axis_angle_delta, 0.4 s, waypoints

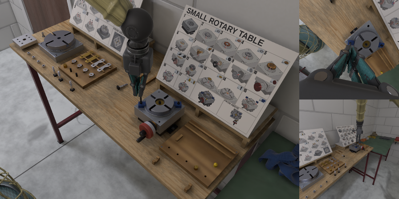R 655 -497 1040, 0 0 -100, 48 -88 0, 4. Base. Camera 181 -946 1650, 53 45 -71, 65 -76 0

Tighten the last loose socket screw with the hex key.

position: -0.1 0.5 -0.2; rotation: -0.02 0.03 -1.00 17.5; gripper: 0.0
base: 0.0 0.0 0.0
